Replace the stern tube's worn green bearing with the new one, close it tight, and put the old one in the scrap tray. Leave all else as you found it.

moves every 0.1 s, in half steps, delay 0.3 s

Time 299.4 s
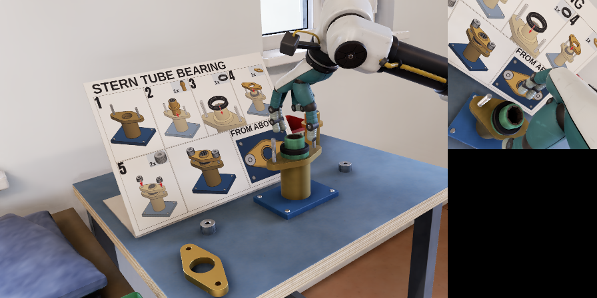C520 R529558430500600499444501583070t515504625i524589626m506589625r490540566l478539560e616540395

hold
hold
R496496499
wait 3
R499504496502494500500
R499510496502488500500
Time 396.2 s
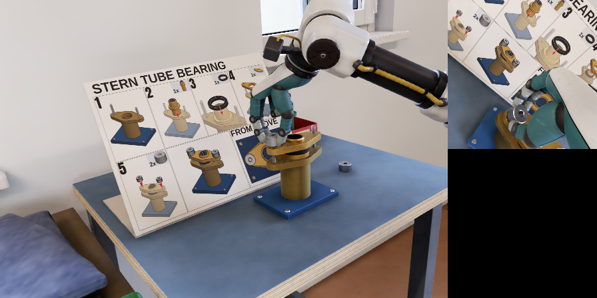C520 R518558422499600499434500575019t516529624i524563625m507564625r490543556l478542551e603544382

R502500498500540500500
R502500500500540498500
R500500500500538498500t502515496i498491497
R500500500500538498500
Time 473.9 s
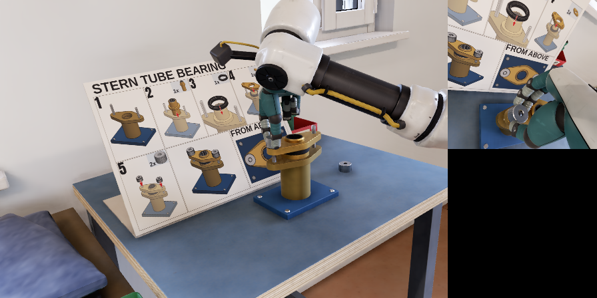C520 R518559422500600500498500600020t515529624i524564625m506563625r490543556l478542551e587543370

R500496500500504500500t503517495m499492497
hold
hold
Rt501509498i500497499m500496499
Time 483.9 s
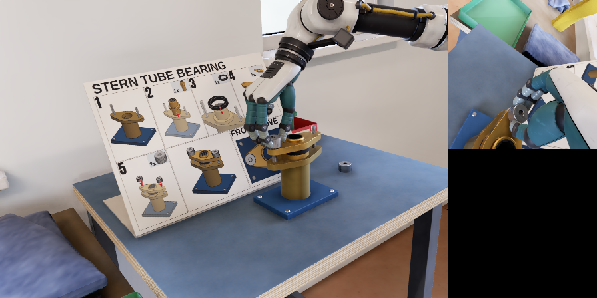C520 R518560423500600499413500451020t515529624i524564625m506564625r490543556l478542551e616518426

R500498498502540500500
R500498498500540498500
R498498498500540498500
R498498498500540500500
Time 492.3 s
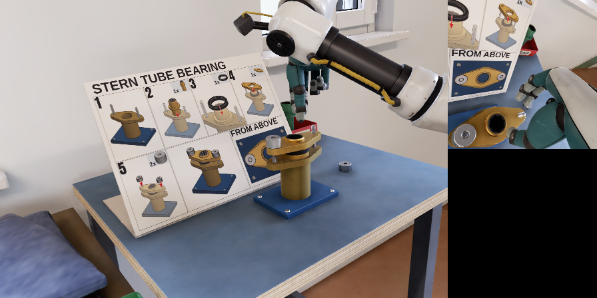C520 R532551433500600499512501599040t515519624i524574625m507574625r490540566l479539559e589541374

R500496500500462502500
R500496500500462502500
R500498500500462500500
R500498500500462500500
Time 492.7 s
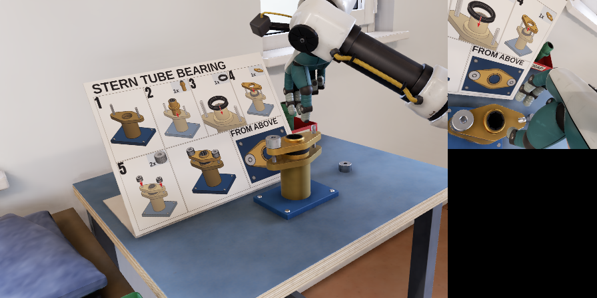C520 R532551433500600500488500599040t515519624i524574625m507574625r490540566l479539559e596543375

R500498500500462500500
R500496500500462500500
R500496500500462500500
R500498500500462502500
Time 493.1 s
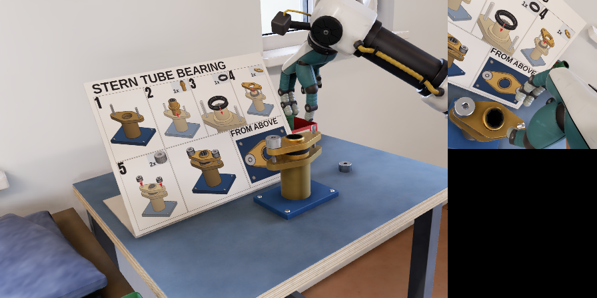C520 R532551434500600500457500591040t515519624i524574625m507574625r490540566l479539559e604543381

R500498500500462502500
R500498500500462500500
R500496500500462500500
R500496502500462500500
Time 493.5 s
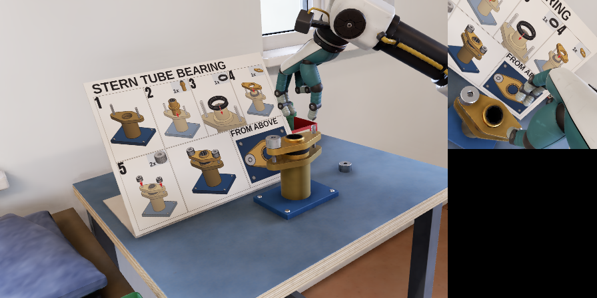C520 R532551434500600500434500575040t515519624i524574625m507574625r490540566l479539559e613542390

R500496502498464502500
R500498502498464502500
R500498502500462500500
R499498504500462500500
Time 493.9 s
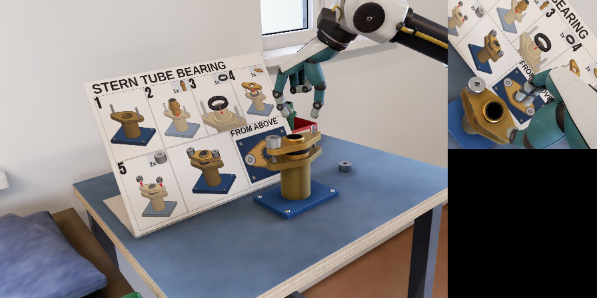C520 R532551435500600500416500554040t515519624i524574625m507574625r490540566l479539559e623536402

R497498504500462500500
R497496504500462502500
R499496504500464502500
R501498506500462500500
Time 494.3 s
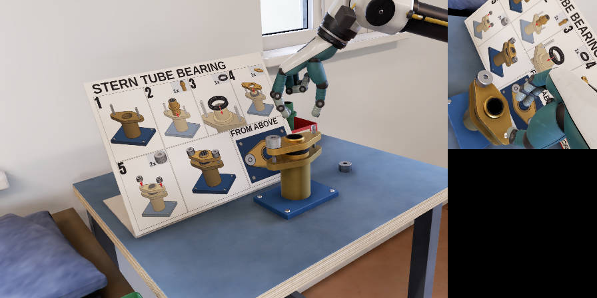C520 R533551436501600499404501529040t515519624i524574625m507574625r490540566l479539559e631525415

R501498506500462500500
R503498509500462500500
R505496509500462500500
R506496511498462500500
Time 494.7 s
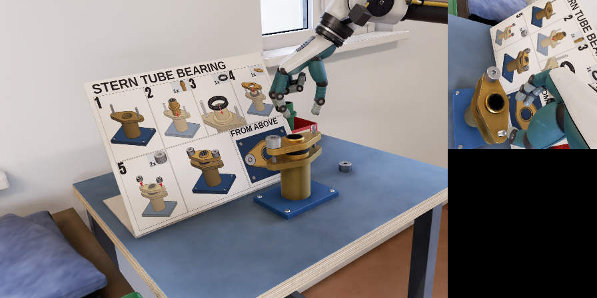C520 R533551437500600500400500502040t515519624i524574625m507574625r490540566l479539559e635513425

R506498511498462500500
R507498509500462500500
R509498509500462500500
R511498510500462500500
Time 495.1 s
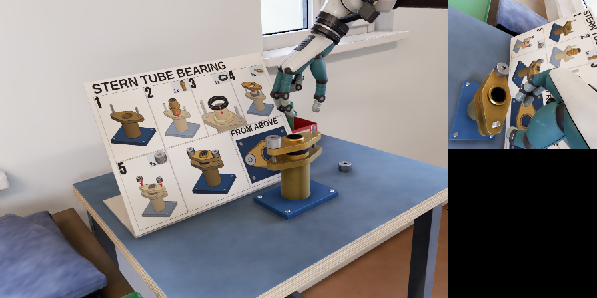C520 R534551439501600500402501478040t515519624i524574625m507574625r490540566l479539559e635504431

R512498512500462500500
R514500512500462500500
R516500515500462500500
R518500515500462500500
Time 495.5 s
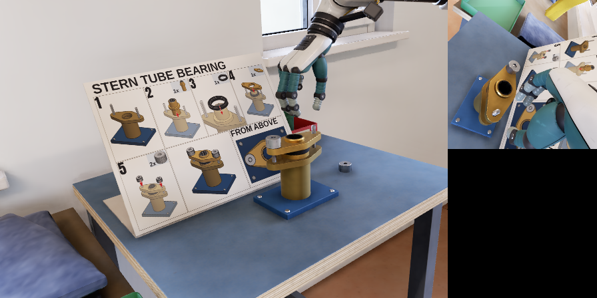C520 R536551442501600500414500449040t515519624i524574625m507574625r490540566l479539559e632503433

R518500515500462500500
R520502515500462500500
R524504516500462500500
R530504519500462498500
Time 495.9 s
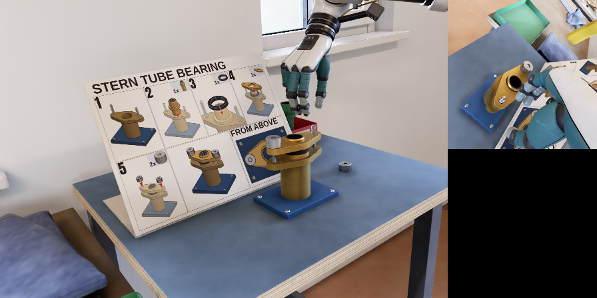C520 R540552446500600500431500428040t515519624i524574625m507574625r490540566l479539559e628504434

R531506521500462498500
R535510523500462498500
R539514524500464500500
R541524522502468500500
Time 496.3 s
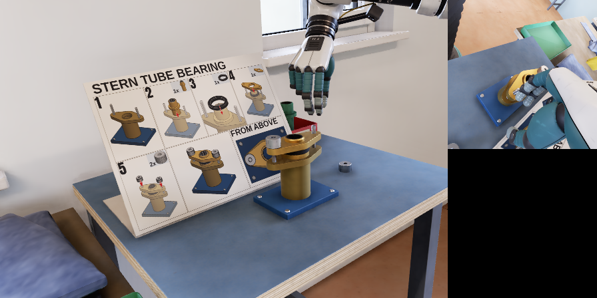C520 R545553450500600500454500411040t515519624i524574625m507574625r490540566l479539559e622506433

R541536522502476498500
R538548518500488498500
R533554511500496500500
R529556508
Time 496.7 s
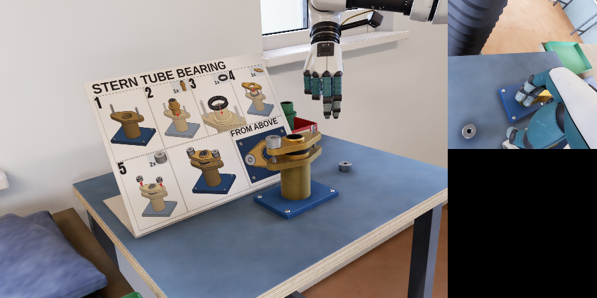C520 R553558456500600500477500403040t515519624i524574625m507574625r490540566l479539559e619508433

R523554506
R514552502
R506548499
R500544498
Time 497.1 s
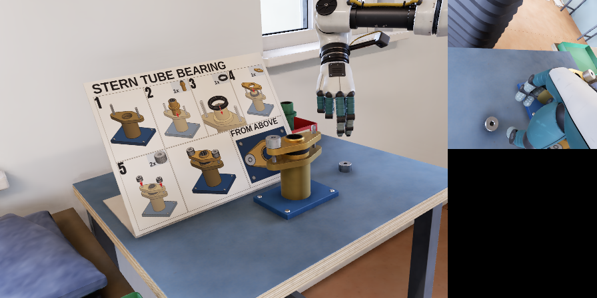C520 R560570459500600500480500402040t515519624i524574625m507574625r490540566l479539559e619511431

R500538498
R501524496
hold
hold
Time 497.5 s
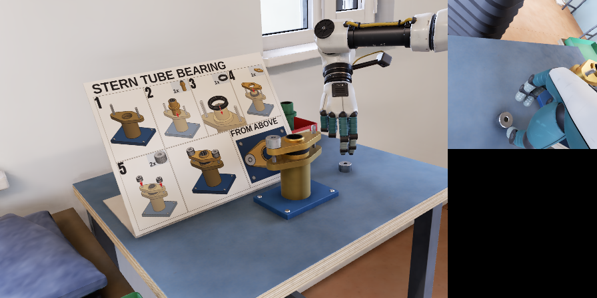C520 R561581459500600500480500402040t515519624i524574625m507574625r490540566l479539559e615515427

hold
hold
R500508498
R500518500
R500524500
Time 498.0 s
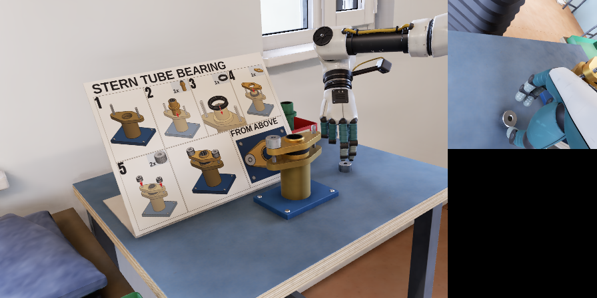C520 R561583459500600500480500402040t515519624i524574625m507574625r490540566l479539559e613517426

R500522498
R501516496
R501512496
R501510496
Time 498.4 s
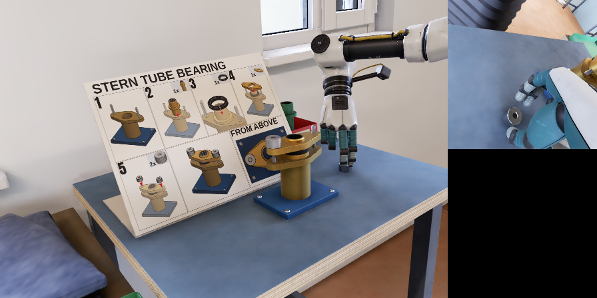C520 R561587459500600500480500402040t515519624i524574625m507574625r490540566l479539559e611518425

R500508498
R500504498
hold
hold
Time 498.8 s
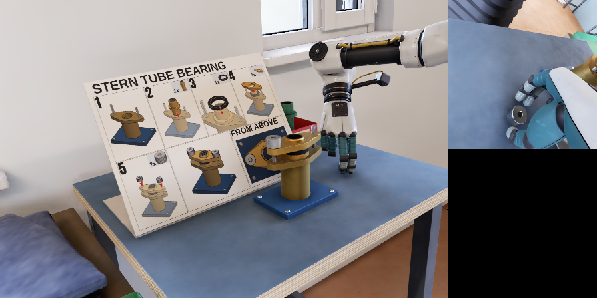C520 R561590459500600500480500402040t515519624i524574625m507574625r490540566l479539559e608519424

hold
R502496498t500505500i500496500m499495500
hold
Rt500504500i500496500m500495500
Rt500504500i500496500m500495500
Ri500496500m500495500
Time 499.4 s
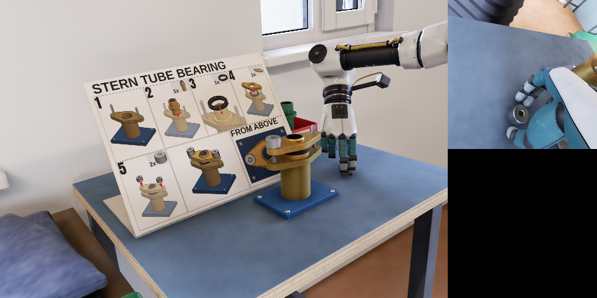C520 R561591459500600500480500402039t515520624i524574625m507574625r490540566l479539559e607519423

Rt500504500i500496500m500495500
Rt500504500i500496500m500495500
Rt500501500i500496500m500499500
Rt500499500i500496500m500500499
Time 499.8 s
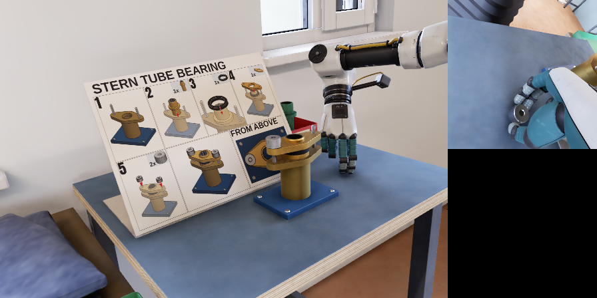C520 R562591459500600500480500402026t515526624i524568625m506566625r490540566l479539559e607519424

Rt500504499i500499500m500497499
Rt501511497i499498499m500494498r500501498l500500498
Rt501512497m500494498r500500497
Rt501512497i499496499m500494498r500500497l501500497
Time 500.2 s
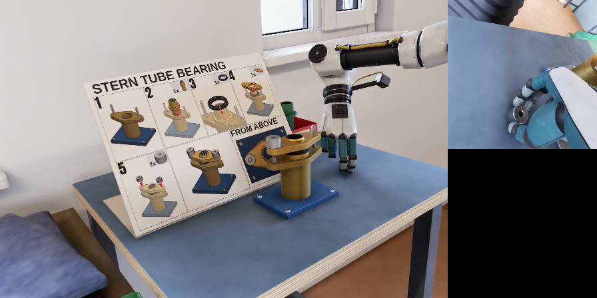C520 R562591459500600500480500402023t515526625i524564625m506565626r490540566l479539559e607519424

Rm500493498r500500497
Rr500500497l501501498
Rt501512497r500500497l500500498
Rr500500497l500500498
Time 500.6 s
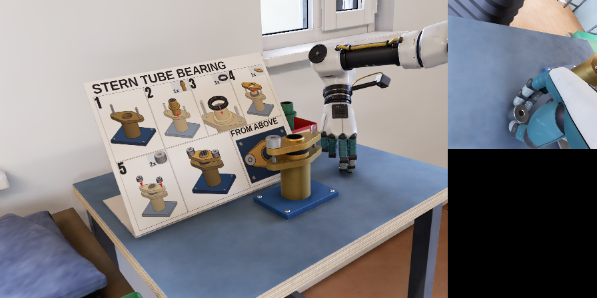C520 R562591460500600500480500402020t515528624i523564625m506564625r490540563l479539557e607519424

R501490496
R500482498r500501497l500501498
R498468498
R498454498
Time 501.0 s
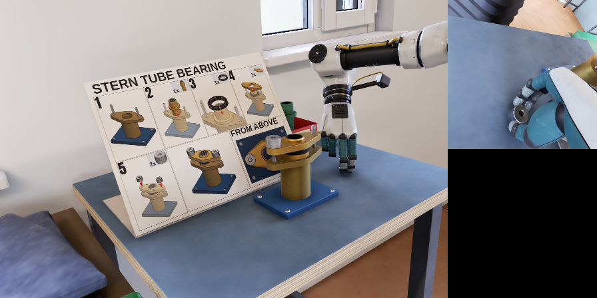C520 R562591459500600500480500402020t515528624i523564625m507564626r490540559l479539554e607519424

R499442496t500512497i499495498m499493497r499501499l500501499
R501434494t500514497i499494498m499492497
R499430492t501516496i499493498m500491496r500501499l500501499
R495430491t501517495m500491496r500502499
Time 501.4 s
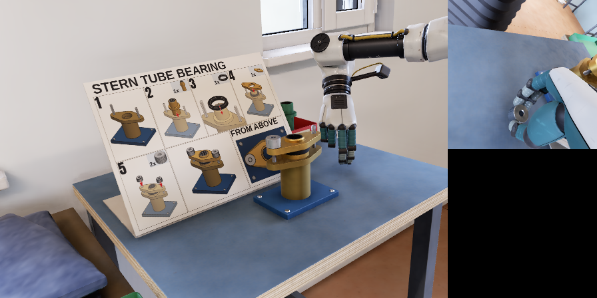C520 R561586459500600500480500402020t516529624i523564625m507564626r490541557l479540552e611518425

R488432488
R478432483
R473434478
R473434476
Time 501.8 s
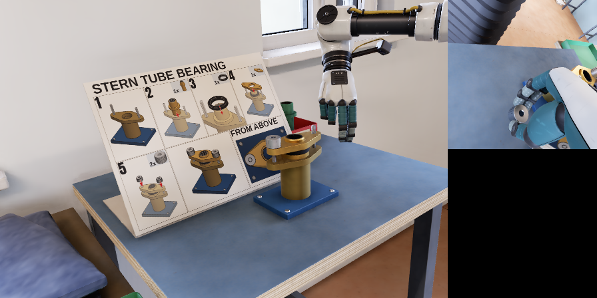C520 R560571458500600500480501402020t515529624i523564625m506564626r490543556l478542551e618512429

R472440474
R468448469
R463462462
R464474458
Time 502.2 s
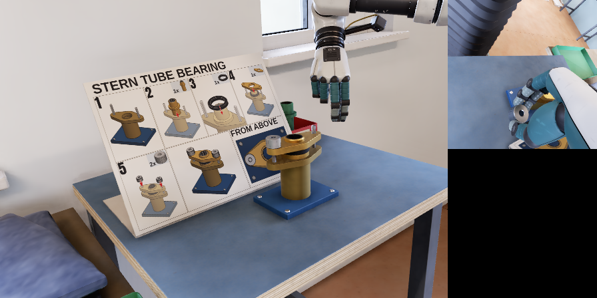C520 R555558454501600500480501402019t515529624i523564625m506564626r490543556l478542551e620508432

R462482456
R462490454
R462494454
R466496456
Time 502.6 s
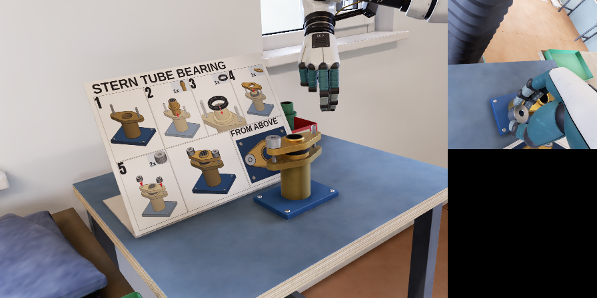C520 R548551447501600500480500402019t515529624i523564625m506564626r490543556l478542551e617509432

R474502468
R487510482
R497516493
R500516498
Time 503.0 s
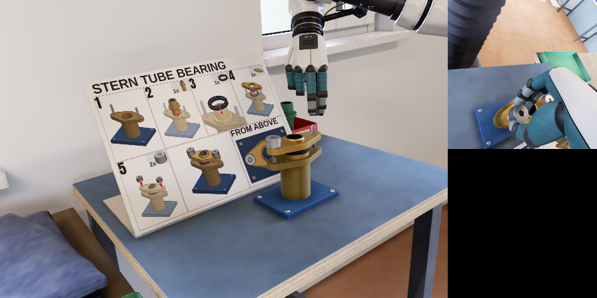C520 R541551439501600500480500402019t515529624i523564625m506564626r490543556l478542551e611515428

R502512500
hold
Rt500516495
hold
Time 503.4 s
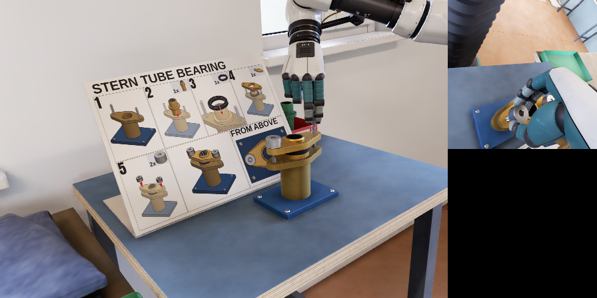C520 R539554437500600500480500402019t515529624i523564625m506564626r490543556l478542551e609518425

hold
hold
R501498496
R501500496
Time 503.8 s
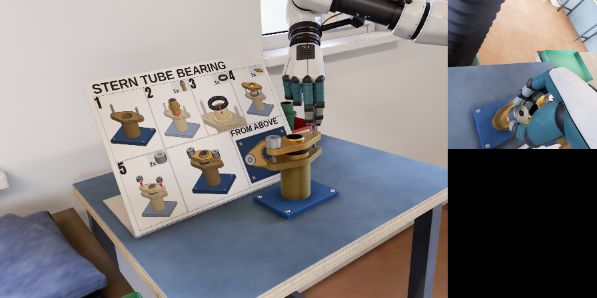C520 R539555437500600500480500402019t515529624i523564625m506564626r490543556l478542551e609518425

R501500496
R500500498
R500502498
R500502498
R501502496
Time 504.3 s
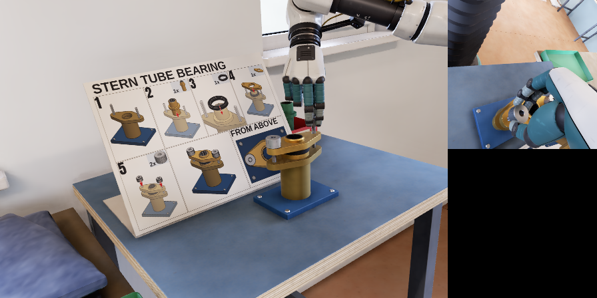C520 R539555437500600500480500402019t515529624i523564625m506564626r490543556l478542551e609518425

R501502496
R501502496
hold
hold
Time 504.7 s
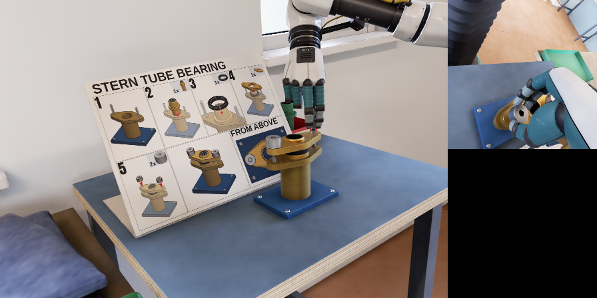C520 R539557437500600500480500402019t515529624i523564625m506564626r490543556l478542551e609519424

hold
R500500498
hold
R500502498
hold
